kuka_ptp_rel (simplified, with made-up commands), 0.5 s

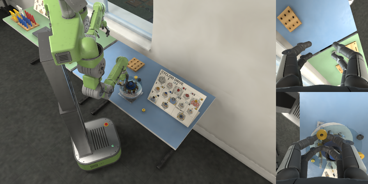R joints -50 -8 32 70 140 117 147, 333 97 139, 1 -1 -100, 73 69 0, 18, tips 16 -16 146, 18 17 146, -18 5 142, -18 -5 142. L joints 58 -27 87 57 113 156 51, 282 518 350, 1 0 -100, -100 6 -1, 56, tips 19 36 146, 18 -36 146, -18 -36 146, -18 36 146. Torso joints 848. Base. Camera 17 -1002 1462, 24 58 -78, 94 -34 4

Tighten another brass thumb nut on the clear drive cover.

R: PTP_REL {A1 -0.74, A2 1.24, A3 2.25, A4 -4.46, A5 1.24, A6 -1.81, A7 -38.52}
R: GRIP(25.6)
R: SET_thumb({thumb_x -0.8, thumb_y -18.8, thumb_z 5.1})
R: SET_index({index_x 1.5, index_y 23.7, index_z 8.5})
R: SET_middle({middle_x 0.0, middle_y 18.6, middle_z 6.7})
R: SET_ring({ring_x 0.0, ring_y -18.6, ring_z 6.8})
L: PTP_REL {A1 -0.50, A2 0.08, A3 -0.06, A4 0.00, A5 -0.22, A6 0.06, A7 0.37}
L: GRIP(56.1)
SET_base({forward -0.3, left 0.2, turn_left 0.05})
